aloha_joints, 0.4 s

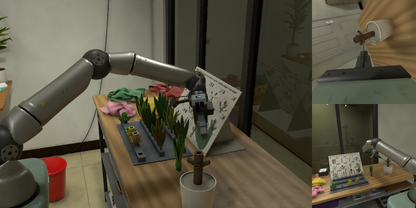R joints -32 59 -40 62 -23 87 30, 645 -41 221, -21 -83 -51, 28 45 -85, 2. Torso joints 505. Base. Camera 230 -918 703, 26 89 -37, 96 -29 -2
[-0.552, 1.024, -0.698, 1.089, -0.396, 1.515, 0.532, 0.01, 0.505, 0.000, 0.000, 0.000]

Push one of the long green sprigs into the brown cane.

[-0.551, 1.020, -0.698, 1.102, -0.396, 1.504, 0.533, 0.00, 0.505, 0.000, 0.000, 0.000]
